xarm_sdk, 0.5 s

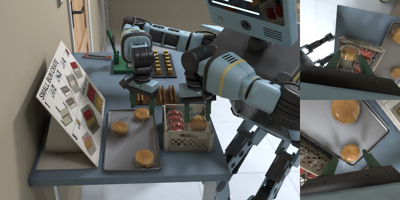R 449 -248 49, 0 0 -100, 25 -97 0, 75. L 413 -9 113, -7 6 -100, 76 -64 -9, 54. Base. Camera 1172 625 756, -57 -65 -51, -76 65 1
right.set_servo_cartesian([448.9, -248.5, 48.8, 180.0, 0.2, 14.3])
right.set_gripper_position(578)
left.set_servo_cartesian([412.8, -8.5, 113.3, -174.7, 0.0, 49.9])
left.set_gripper_position(418)
base.move(0.0, 0.0, 0.0)

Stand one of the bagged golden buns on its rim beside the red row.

right.set_servo_cartesian([448.8, -249.1, 25.9, 179.9, 0.2, 14.2])
left.set_servo_cartesian([410.7, -6.5, 72.0, -174.7, 0.0, 49.9])
left.set_gripper_position(398)
base.move(-0.2, -0.1, 0.0)
